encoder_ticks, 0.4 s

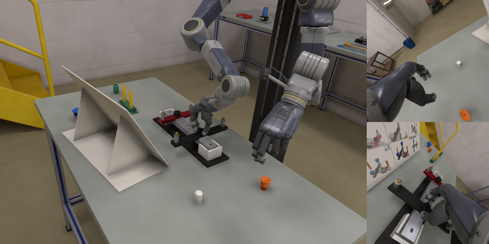R joints -31 56 -82 44 49 -107 161, 380 74 78, 0 -1 -100, 12 -99 1, 21, tips 16 27 124, 24 62 125, 6 63 126, -10 43 56, -22 42 50. L joints 71 12 -37 109 18 -82 -15, 422 399 194, 0 0 -100, -97 -24 0, 44, tips 15 -17 124, 23 -76 126, 6 -76 125, -10 -40 66, -21 -39 59. Torso joints 771. Base. Camera 962 792 635, -50 -71 -50, -83 55 5
1699,2689,1111,2550,2600,834,3879,21,16,27,124,24,62,125,6,63,126,-10,43,56,-22,42,50,2852,2181,1629,3288,2253,1111,1880,44,15,-17,124,23,-76,126,6,-76,125,-10,-40,66,-21,-39,59,771,0,0,2048

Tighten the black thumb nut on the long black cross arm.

1694,2689,1129,2535,2609,830,3903,6,15,46,118,22,53,122,6,52,120,-10,43,56,-22,42,50,2853,2179,1630,3290,2254,1110,1878,45,15,-18,124,24,-77,126,6,-77,125,-10,-40,66,-21,-39,58,771,0,0,2048
